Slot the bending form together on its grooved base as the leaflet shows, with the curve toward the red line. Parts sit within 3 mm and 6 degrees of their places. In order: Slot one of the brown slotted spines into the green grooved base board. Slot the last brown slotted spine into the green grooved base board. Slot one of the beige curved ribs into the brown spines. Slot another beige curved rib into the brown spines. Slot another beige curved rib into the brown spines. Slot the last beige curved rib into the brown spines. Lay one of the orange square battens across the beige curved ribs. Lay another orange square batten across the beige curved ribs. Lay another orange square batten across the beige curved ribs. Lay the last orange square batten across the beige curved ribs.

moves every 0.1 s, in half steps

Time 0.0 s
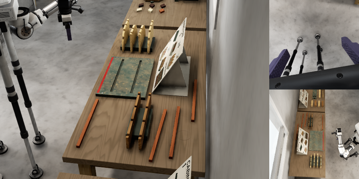C536 R400717682500600500522500402110e393691765

hold
B501499500
B504495500
B507489499
B511483499
B515478499
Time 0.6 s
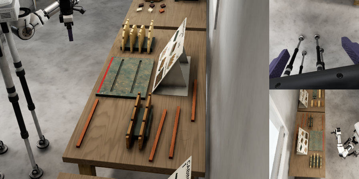C536 R404717678500600500522500402110e397691762

B518474499
B521469499
B524465498
B526462498
B528460498
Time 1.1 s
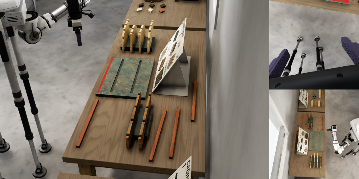C536 R416716666500600500521500402110e412691748

B529457498
B530456498
B531455498
B531455498
B530456498
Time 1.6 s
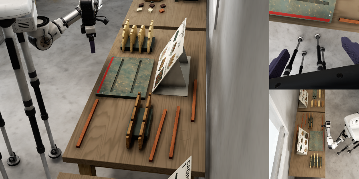C536 R438717644500600500521500402110e432691728

B529457498
B528459498
B526462498
B523466498
B521470498
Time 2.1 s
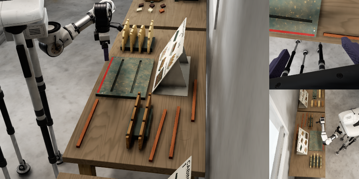C536 R456717626500600500520500402110e450691710

B518474499
B515478499
B511483499
B507489499
B504495500
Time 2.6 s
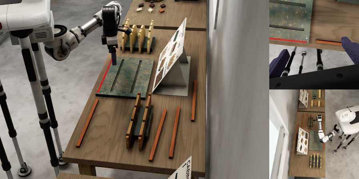C536 R465717616500600500519500402110e460691700

hold
hold
hold
hold
hold
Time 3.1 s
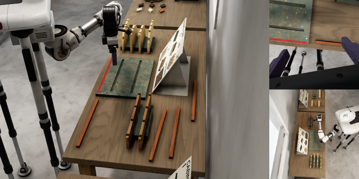C536 R465717616500600500520500402110e460691700

R509502483500498500460e499482490
R518506465500492500460e504472476
R525520450500482500460
R527534444500472500500
R527538448500466500500
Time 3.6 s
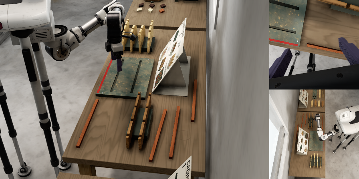C536 R470722606500600501534501406092e462687694

R523534454500464498460
R521534459498462498460
R522534461498462498468
R520534461498464500500
R518534461500464500500
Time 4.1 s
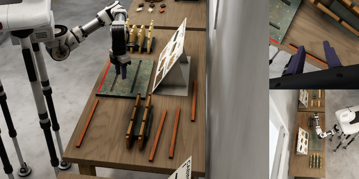C536 R475730595500600500563500422038e466685685

R520536461500464500500e518508467
R522534461500464498500e520514465
R519534459498464498500e520514465
R519536457498464498500e522520463
R517536459500464500500e526534460
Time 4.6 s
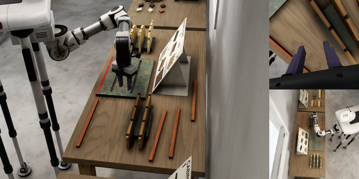C536 R481740584500600500585500447038e471688675

R520538461500464500500e522530461
R520536461500464500500
R519536459500464498500
R523540450498464498500
R527546446498466500500
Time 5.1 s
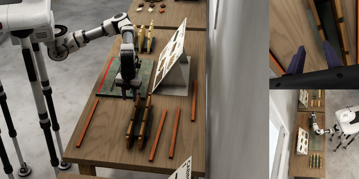C536 R486750573500600500597500477038e475693664

R525542450500478500500
R518532463500488500500
R511518479
R503506492
hold
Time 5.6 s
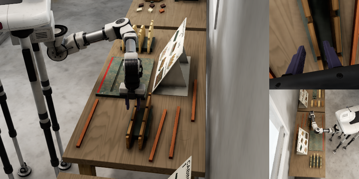C536 R489756566500600500599500485038e477696656

hold
hold
R502522502
R502544502500500498500
R502558502
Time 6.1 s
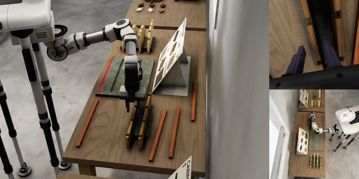C536 R489761566501600500599499485038e477698656

R502554500500500500492
R502542500
R502524498
R500510500
hold
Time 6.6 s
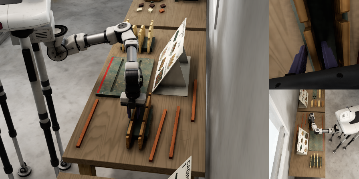C536 R490769566500600500599500485030e478702656

hold
R500500500500500500470
hold
hold
hold
R500498500
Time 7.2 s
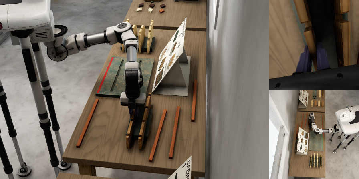C536 R490769566500600500599500485012e478702656

R500484500
R500466500
R500452500
R498450500
R498466500
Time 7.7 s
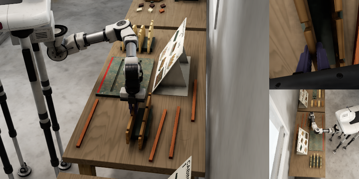C536 R490761566501600500599499485012e477698656

hold
hold
hold
R495498522
R489500547
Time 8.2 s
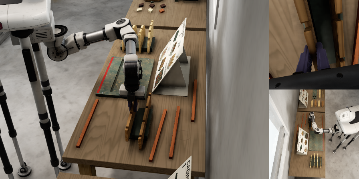C536 R489759569501600500599499485012e477697657

R481498579
R474498600
R471498608
R471500608
R471500608
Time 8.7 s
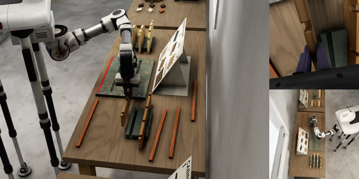C536 R483759595501600500599499485012e471695682

R471500612
R471500612
R471498610
R471496608
R471496610
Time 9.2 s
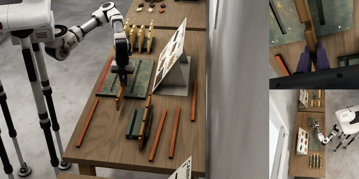C536 R476759623501600500599499485012e455696709

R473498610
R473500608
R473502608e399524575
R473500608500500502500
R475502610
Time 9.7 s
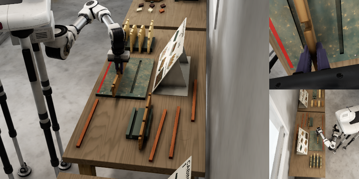C536 R469759651500600500599500485012e429701730

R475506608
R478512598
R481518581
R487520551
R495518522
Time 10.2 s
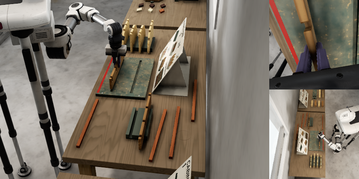C536 R464763671500600500599500485012e405707739

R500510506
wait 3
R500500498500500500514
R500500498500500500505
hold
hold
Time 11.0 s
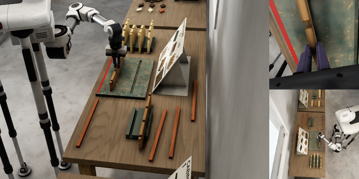C536 R465764672500600500599500485012e405708740

hold
hold
R500502500
R500512500
R500522500
R500524500
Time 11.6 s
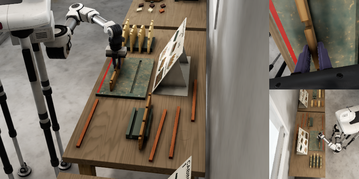C536 R465766671500600500599500485017e405709740

R502518500
R500510500
hold
hold
R500500500500500500484
hold
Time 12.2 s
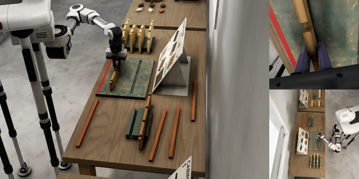C536 R465769671500600500599500485017e405710740

hold
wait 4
R502502500
R502506500
hold
hold
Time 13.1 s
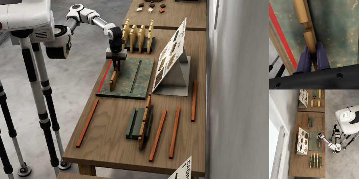C536 R464769671499600500599501485012e405710740

R502506500500500498518
hold
hold
hold
R500502500
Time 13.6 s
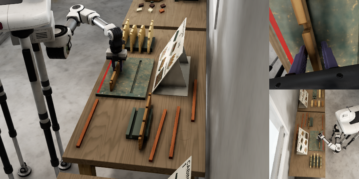C536 R465770671500600500599500485030e405710740

hold
hold
hold
R498478500500500500508
R500456496
R505440484
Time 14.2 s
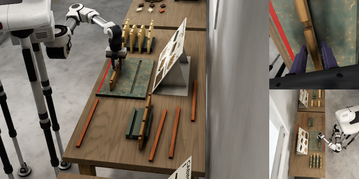C536 R465765671500600500599500485031e405708740

R512440465
R524454436
R534474412
R540488399
R541496395
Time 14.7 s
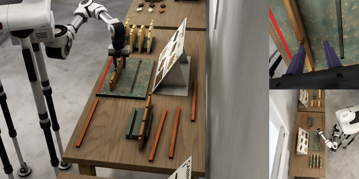C536 R471755654500600500599500485038e425699732

R541500395
R539502395
R539500395
R541500395
R541500395
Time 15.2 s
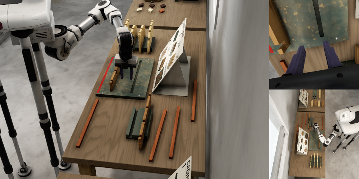C536 R481755627500600500599500485038e451694712

R539502395
R539502395
R539502393
R539502393
R537500393
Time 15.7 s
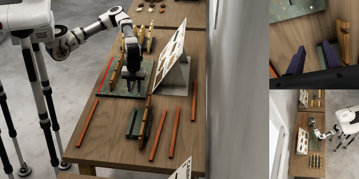C536 R491756599500600500599500485038e469694687

R537500395500500498500
R535500396
R536502398
R534500402
R531502420
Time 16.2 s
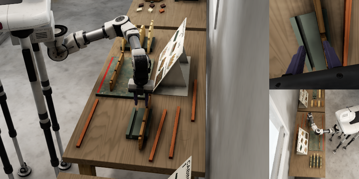C536 R500756572500600501599500485038e476696659

R524502440
R516502469
hold
hold
hold
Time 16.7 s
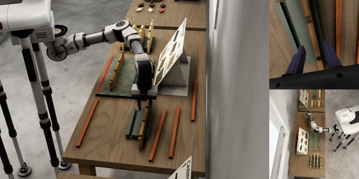C536 R503756564500600500599500485038e477697651

hold
hold
R500522502
R502544502
R504558502
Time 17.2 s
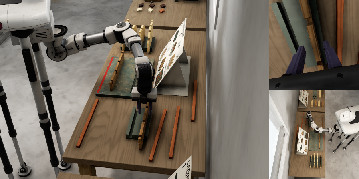C536 R503762564501600500599499485038e478699651

R504552500500500500492
R500538500
R500524500
R500512500
hold
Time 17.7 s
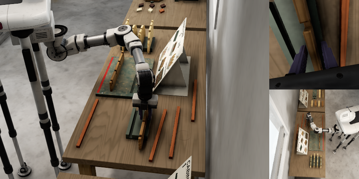C536 R503769564501600500599499485030e479703651

hold
R500498500500500500470
hold
R500500500
hold
R500492500
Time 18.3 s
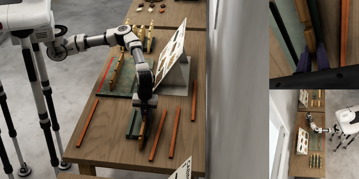C536 R503769564501600500599500485012e479703651

R500474500
R500456500
R498448500
R498456500
R498476500
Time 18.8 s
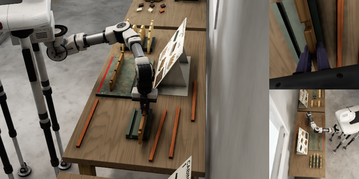C536 R503760564501600500599499485012e478699651

hold
R500500500
hold
R499498512
R496500532
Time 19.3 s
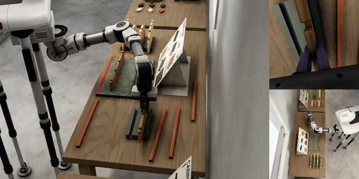C536 R503759566501600500599499485012e478698652

R494500561
R489498585
R488498599
R489500605
R487500609
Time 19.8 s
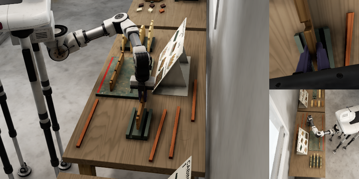C536 R501759586501600500599499485012e474697673

R487500611
R487500611
R487500611
R487500609
R487502609
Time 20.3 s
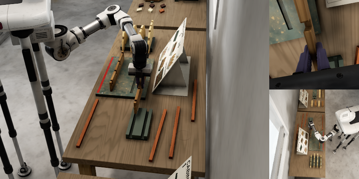C536 R497760617501600500599499485012e463696698

R487504607500500502500
R485502607
R485500607
R485500607e426510569
R487502607e426514563
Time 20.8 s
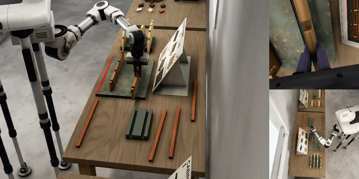C536 R494760645500600500599500485012e445698719

R487502607e423514557
R486506601
R487512587
R492518563
R496518532
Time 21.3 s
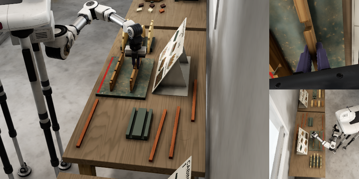C536 R492763667500600500599500485012e428702731

R499514510
hold
hold
hold
R500500498
R500504498502500500500
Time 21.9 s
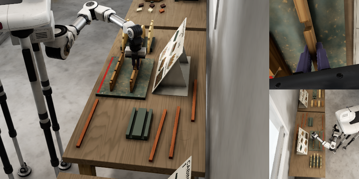C536 R491765667500600500599500485012e428703731

R500506498
R502506500
R502504500
R500504500
R500506498
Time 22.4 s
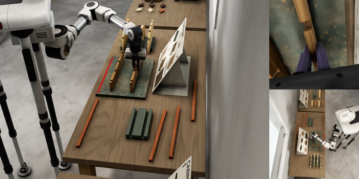C536 R492767667500600501599500485012e428703731

R500508500
R500512500
R500516500
R500512500
hold
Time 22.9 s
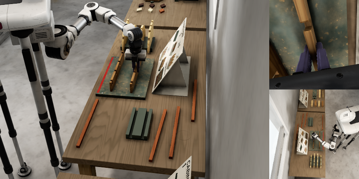C536 R492769667500600501599500485012e428704731

hold
R500508500500500500518
hold
hold
hold
hold
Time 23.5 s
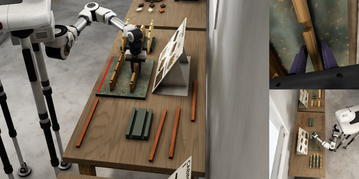C536 R492770667500600501599500485030e428705731

hold
hold
hold
R500478500500500500508
R500454502
R499432508
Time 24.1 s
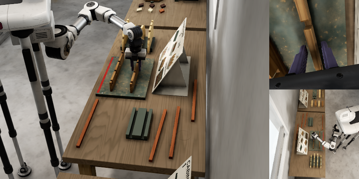C536 R492767667500600501599500485030e428702731

R497424518
R491430545
R485442573
R482456593
R482466599
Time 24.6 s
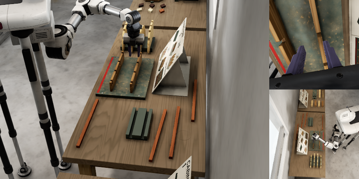C536 R489749681501600501599500485038e416696734

R480480601
R478486604
R481488605
R483488605
R483488605
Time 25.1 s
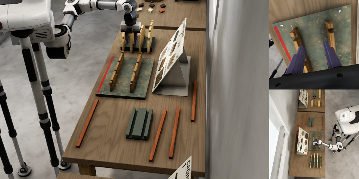C536 R485744708500600500599500485038e400699738

R481486605
R479486606500500500500
R478486604
R478488604
R481490605e476476494
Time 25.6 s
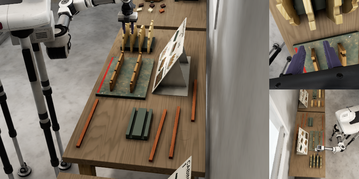C536 R480741735500600500599500484038e391700739

R481492607e482472493
R479490610
R479496606
R480502597
R487508575
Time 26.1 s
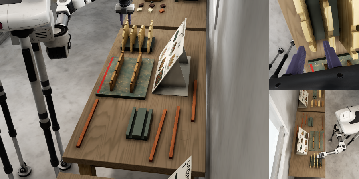C536 R474739762500600500599500485038e389698739

R491516551
R496514526
hold
hold
hold
